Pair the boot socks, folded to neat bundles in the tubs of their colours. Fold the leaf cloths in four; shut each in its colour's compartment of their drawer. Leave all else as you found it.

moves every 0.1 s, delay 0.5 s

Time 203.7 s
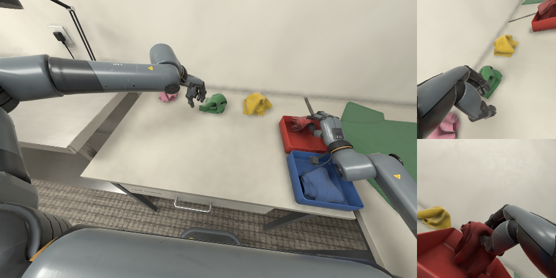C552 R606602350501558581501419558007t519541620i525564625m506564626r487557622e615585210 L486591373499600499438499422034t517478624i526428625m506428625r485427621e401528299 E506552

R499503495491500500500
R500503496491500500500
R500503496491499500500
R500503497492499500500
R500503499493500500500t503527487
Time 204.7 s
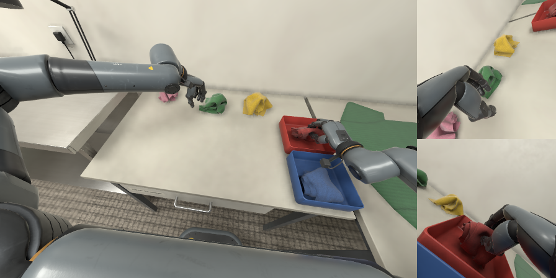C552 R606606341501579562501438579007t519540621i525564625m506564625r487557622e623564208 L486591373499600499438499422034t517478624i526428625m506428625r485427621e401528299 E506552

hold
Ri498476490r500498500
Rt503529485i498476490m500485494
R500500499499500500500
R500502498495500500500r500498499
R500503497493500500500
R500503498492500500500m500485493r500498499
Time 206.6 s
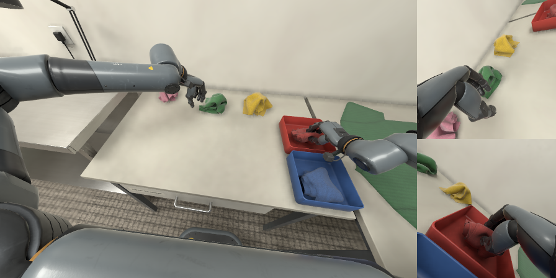C552 R606610339501590543501457590007t518539622i525563625m506563626r487555621e627546216 L486591373499600499438499422034t517478624i526428625m506428625r485427621e401528299 E506552

Rt499495500r500502500
Rm500500499
Rr500501500
Rt500496500i500503500m500504499r500504500
R500499500m500504500
hold
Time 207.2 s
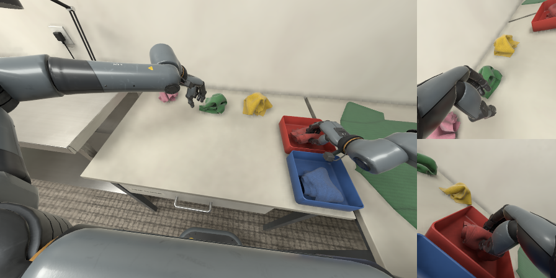C552 R606609339501590543501457590017t517530624i525563625m506563625r486563621e627546216 L486591373499600499438499422034t517478624i526428625m506428625r485427621e401528299 E506552

Rt501500500i500502501
Rt500498500i500505500m500504500r500504500
R500499499
hold
Rt500501500i500500501m500500501
Rt500496500i500504500m500504500r500504500
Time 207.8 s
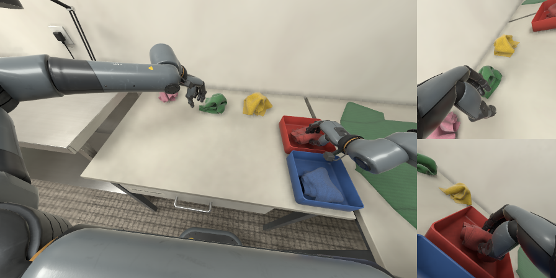C552 R606609339501590543501457590026t517524624i525566624m506567624r486567621e627546216 L486591373499600499438499422034t517478624i526428625m506428625r485427621e401528299 E506552

R500499501m500504500
hold
R500499500
hold
hold
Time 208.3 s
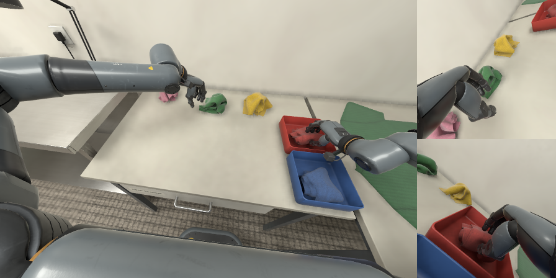C552 R606609338501590543501457590031t517523624i526571625m506571625r485571621e627545216 L486591373499600499438499422034t517478624i526428625m506428625r485427621e401528299 E506552

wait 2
R500491500498500500500r500501500
R500482501497500500500t500499500i500501500m500501500
R499475503495500500500
R497471505494499500500
R495473508494499500500
R492478509495500500500
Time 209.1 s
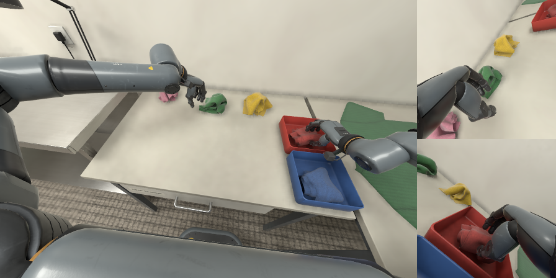C552 R606608339501590543501457590039t517519624i526575625m506575625r485574621e627545216 L486591373499600499438499422034t517478624i526428625m506428625r485427621e401528299 E506552

R483481511495500500500
R475484513495500501500
R470488514496500500500
R469493513496500500500
R470497512497500500500e484474529
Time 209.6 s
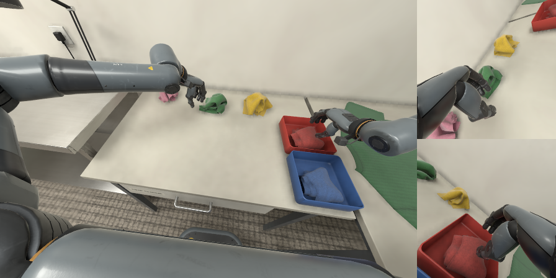C552 R605596340501594535501465594041t517518624i526576625m506576625r485575621e625531221 L486591373499600499438499422034t517478624i526428625m506428625r485427621e401528299 E506552

R472500511498500500500
R473502510498500500500
R472503511498500500500
R474505510498500500500 L500500500
R476506508
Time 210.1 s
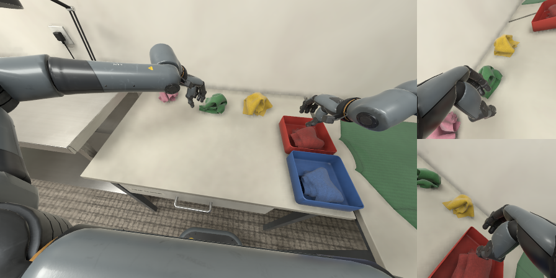C552 R592589347500596526501474596041t517518624i526576625m506576625r485575621e620516234 L486591373499600499438499422034t517478624i526428625m506428625r485427621e401528299 E506552

R481506506499500500500
R487505505
R494502502
hold
hold
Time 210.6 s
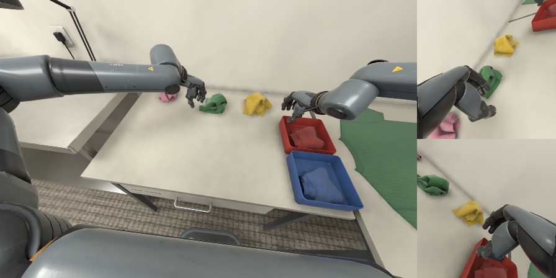C552 R577591353501598522501478598041t517518624i526576625m506576625r485575621e610507249 L486591373499600499438499422034t517478624i526428625m506428625r485427621e401528299 E506552

R500500500
hold
L499500500
Re507509498
Re513516496
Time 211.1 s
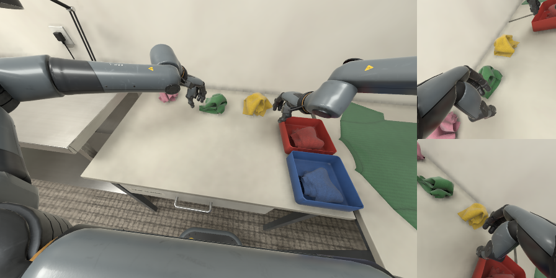C552 R571592355501598521501479598041t517518624i526576625m506576625r485575621e605504254 L486591373499600499438499422034t517478624i526428625m506428625r485427621e401528299 E506552

Re514517496
R500500500e512516497
Re511515497
R500500500e509513497
Re505508498
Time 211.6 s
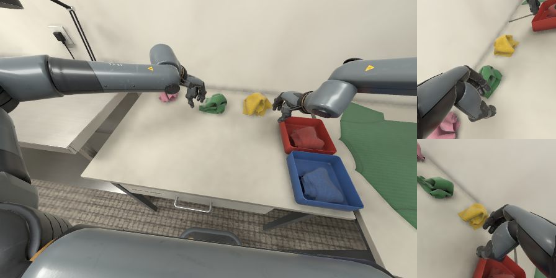C552 R571592355501598521501479598041t517518624i526576625m506576625r485575621e607505254 L486591373499600499438499422034t517478624i526428625m506428625r485427621e401528299 E506552

hold
hold
hold
L499499500t500499500i500501500m500501500r500501500
L493498499499498497500t500501500i500499500m500499500r500499500
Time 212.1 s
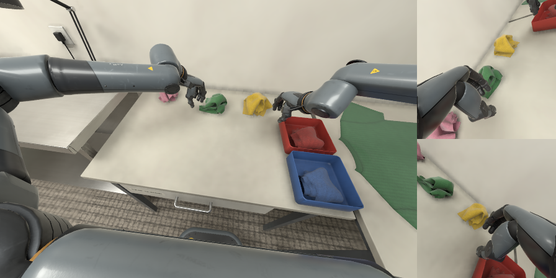C552 R571592355501598521501479598041t517518624i526576625m506576625r485575621e613514252 L486591373499600499438499422034t517478624i526428625m506428625r485427621e401528299 E506552

L487497498497496494500t500502500
L479496498496494491500
L474495497495493489500t500502500i500499500m500499500r500499500
L472495496494492487500m500499500r500499500
L472495496494492487500t500502500i500498500m500498500r500498500
L472495497495492488500
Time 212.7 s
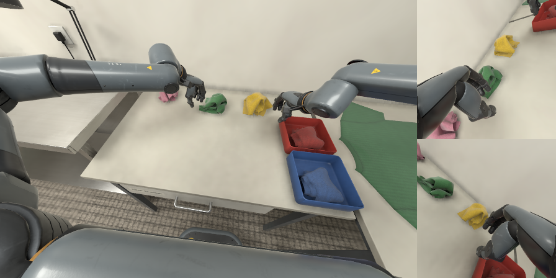C552 R571592355500598521501479598041t517518624i526576625m506576625r485575621e613514252 L485591373501600498439499421034t517478624i526428625m506428625r485428621e399528298 E506552

L472496497494492488500
L473496497494493487500t500501500i500499500m500499500r500499500
L473495497494493487500t500502500i500499500m500498500r500498500
L472496496494492488500
L472496496494492488500i500498500
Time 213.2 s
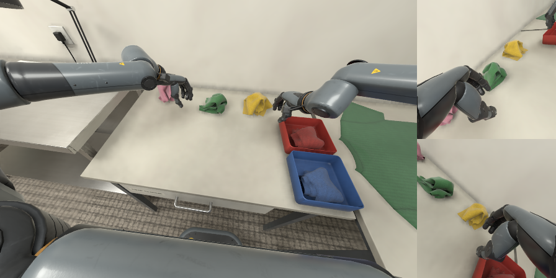C552 R571592355500598521501479598041t517518624i526576625m506576625r485575621e613514252 L473588371522597491450503413038t517481624i526426625m506426625r485426621e390528288 E506552

L472496496494492488500t500501500r500499500
L473496496494492488500t500501500m500499500r500499500
L475496497495493489500
L478497497496494490500t500501500i500499500r500499500
L483498498496496493500t500501500
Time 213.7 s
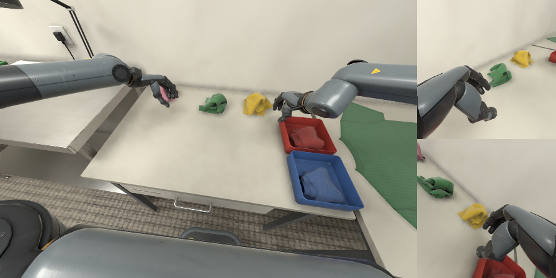C552 R571592355500598521501479598041t517518624i526576625m506576625r485575621e613514252 L459586369546588486464504407043t517483624i526424625m506423625r485423621e383528276 E506552

L488499498497497495500
hold
hold
hold
hold
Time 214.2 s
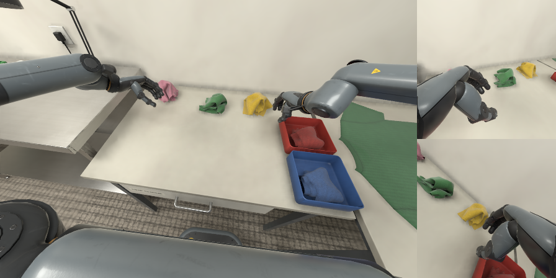C552 R571592355500598521501479598041t517518624i526576625m506576625r485575621e613514252 L445583367565574486478501402045t517484624i526422625m506422625r485422621e379527268 E506552

L499500500
R501499500
R505497500500501500500
R510495500501502500500
R515493500501503499500
R519490500501505498500e502496492
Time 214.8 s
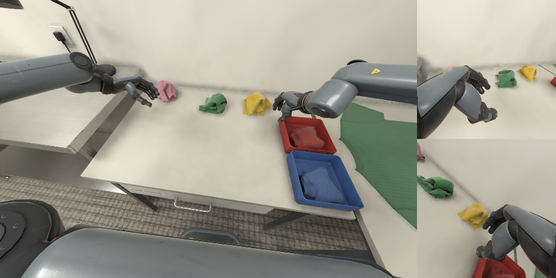C552 R571592355501598521501479598041t517518624i526576625m506576625r485575621e613514252 L442583367569571486481500402046t517485624i526422625m506422625r485422621e379527266 E506552

R524488500501507499500e502494489
R528486499502507499500e503496487
R532485498502508499500e505498484
R535483496502509499500e506500483
R536483495501510500500e507502481
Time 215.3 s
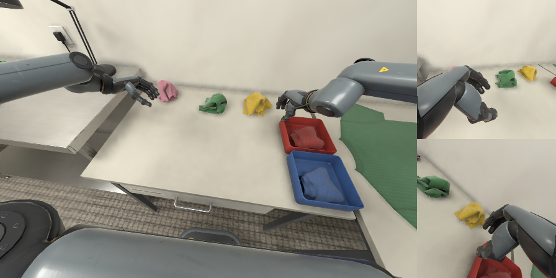C552 R575590355502598522503478597041t517518624i526576625m506576625r485575621e614515250 L442583367569571486481500402046t517485624i526422625m506422625r485422621e379527266 E506552

R536484493501511502500e507504481
R536485491502511503500e507506480
R535487490502511503500e508509480
R532491490501511505500e509513482
R527495490500510507500e508515485
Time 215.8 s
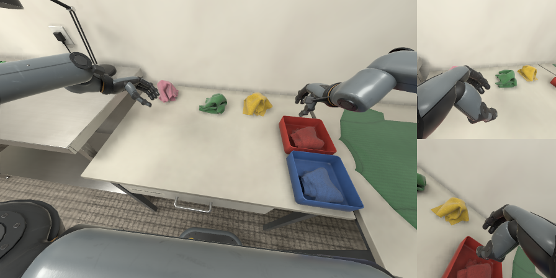C552 R591583354507597525517475595041t517518624i526576625m506576625r485575621e616513242 L442583367569571486481500402046t517485624i526422625m506422625r485422621e379527266 E506552

R522499490500509508500
R515502492500508509500e509522489
R510507494499507511500e509524493
R505510499499506512500e509529498
R505516502498507511500e508532504
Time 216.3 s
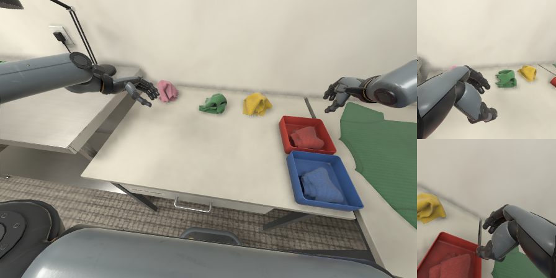C552 R609576349506596526537474589041t517518624i526576625m506576625r485575621e621518231 L442583367569571486481500402046t517485624i526422625m506422625r485422621e379527267 E506552

R503519506498507510500e507537509
R498522510497507510500e505539517
R490525515496506510500e503537523
R480525519495504508500
R470524522494502506500 L500500500
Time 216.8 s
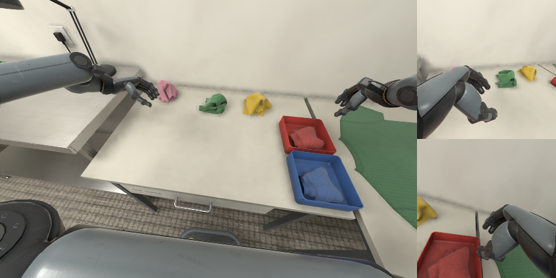C552 R616578346491596525554483583041t517518624i526576625m506576625r485575621e626530226 L442583367569571486481500402046t517485624i526422625m506422625r485422621e379527267 E506552

R461521524494500505500
R454516525494498503500e489520541 L500500500500500499500
R450512524494497501500e486512543
R447508522494496499500e483507544
R446504520495496497500e480504544
